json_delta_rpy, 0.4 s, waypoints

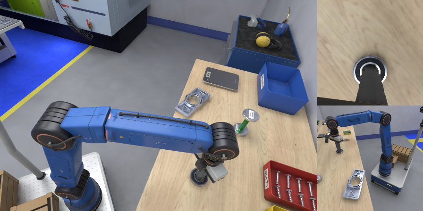R 796 -389 14, -1 0 -100, 0 -100 0, 0. Camera 492 -544 731, 33 59 -74, 90 -42 6

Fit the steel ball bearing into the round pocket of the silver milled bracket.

{"arm": {"position": {"x": -0.3, "y": -0.2, "z": -1.2}, "grip": 0.20}}
